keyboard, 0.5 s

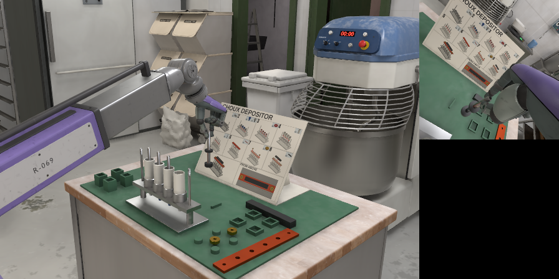R -3 371 1251, -1 100 0, 74 1 67, 0, tips 16 41 121, 16 60 122, 7 33 70, -8 29 64, -17 31 56. Base. Camera 1550, 0 30 95, 100 0 0

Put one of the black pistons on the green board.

> d81 f61 w41
